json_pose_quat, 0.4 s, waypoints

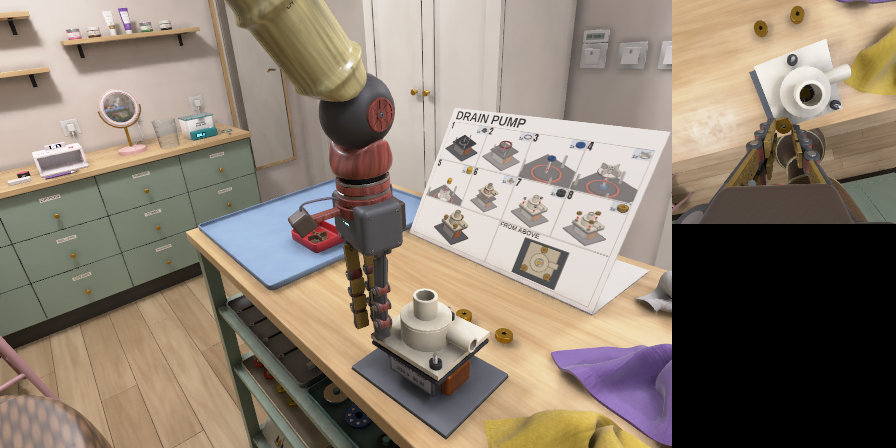R 522 -23 100, 0 0 -100, -27 -96 0, 24. Camera 209 -385 466, 54 73 -42, 77 -63 -11
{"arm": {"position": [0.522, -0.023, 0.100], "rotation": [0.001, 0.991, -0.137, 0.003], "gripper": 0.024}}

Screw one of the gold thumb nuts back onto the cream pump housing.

{"arm": {"position": [0.529, -0.016, 0.100], "rotation": [-0.004, 0.806, -0.592, 0.003], "gripper": 0.015}}
